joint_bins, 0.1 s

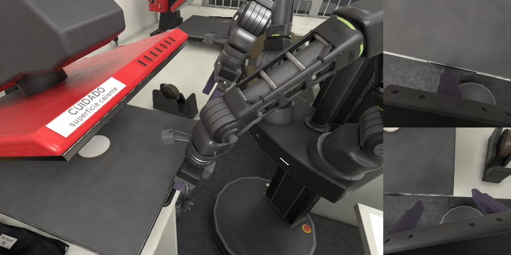R joints -17 -14 15 137 -38 62 78, 364 -163 223, 32 -19 -93, -51 -86 0, 110. L joints -48 34 -37 105 17 36 -43, 546 22 117, 24 -24 -94, -71 -70 0, 0. Torso joints 583. Camera 668 318 599, -35 -67 -66, -90 44 3

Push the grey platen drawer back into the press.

128 128 128 128 128 128 128 255 126 120 125 137 124 126 127 93 128
